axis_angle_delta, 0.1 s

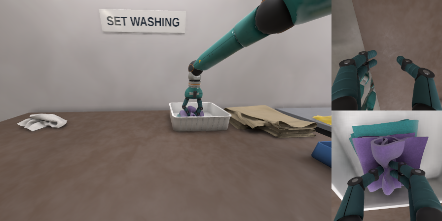R 502 -547 58, 0 1 -100, -73 -69 -1, 11, tips 0 -15 145, 12 13 146, -12 14 146. L 604 258 217, 20 3 -98, 64 -76 11, 44, tips 0 31 145, 12 -30 147, -12 -30 147. Base. Head -42 20. Camera 177 -62 282, 70 -63 -34, -67 -74 0

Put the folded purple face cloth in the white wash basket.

right position: -0.3 -0.2 0.0; rotation: 0.45 0.89 0.02 0.1; gripper: 2.7; thumb: 0.0 -0.7 0.0; index: 0.0 0.9 0.1; middle: 0.0 0.7 0.0
left position: 0.0 0.0 0.0; gripper: 4.4; thumb: 0.0 0.0 0.0; index: 0.0 0.1 0.0; middle: 0.0 0.0 0.0
base: 0.0 0.0 0.0
